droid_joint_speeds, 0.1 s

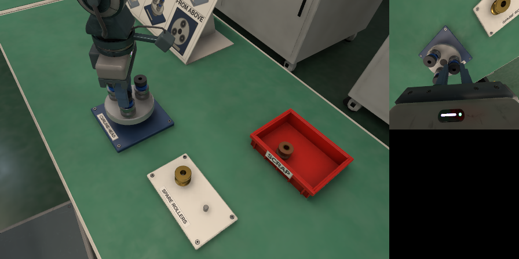R joints -51 35 -67 117 40 57 174, 487 0 115, -1 2 -100, -51 -86 -1, 27. Torso joints 479. Base. Camera 398 -412 528, 33 51 -79, 87 -48 5

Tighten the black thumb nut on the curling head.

[0.01, 0.00, 0.00, 0.00, 0.00, 0.00, -0.01, 0.80, 0.000, 0.000, 0.000, 0.00]
